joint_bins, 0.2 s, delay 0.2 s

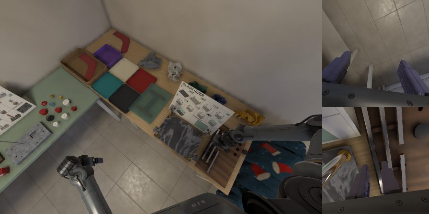R joints 43 70 -115 100 -21 -24 -17, 187 -421 115, 0 0 -100, -82 -57 0, 26. L joints -14 -5 23 108 19 -93 -42, 305 395 204, 0 0 -100, 0 100 0, 94. Torso joints 679. Base. Head -17 68. Camera 215 -17 1028, 37 -11 -92, -30 -96 0

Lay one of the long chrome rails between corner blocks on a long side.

128 126 128 126 128 129 128 70 128 128 128 128 128 128 128 255 128 128 128 128 128 128
